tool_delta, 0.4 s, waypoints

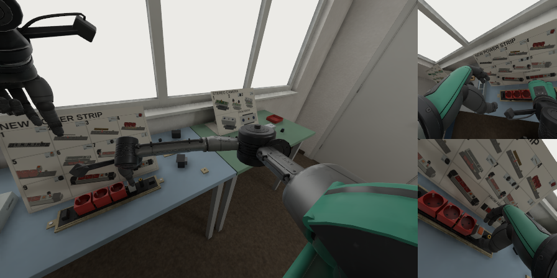R -253 429 348, 1 100 1, -58 -1 81, 41, tips 14 19 124, 23 75 126, 6 75 125, -10 41 60, -22 39 55. L -320 163 259, 1 100 0, 86 -1 -51, 61, tips 15 -11 124, 23 -86 125, 6 -87 125, -10 -40 65, -21 -39 59. Base. Camera 509, 5 55 83, 100 -9 0

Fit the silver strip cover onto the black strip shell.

R413484475500502482501t500499500i500501500m500501500r500500505l500500503 L438440559501500469510t500507500i500496500m500497500r500500500l500500500 B500500500
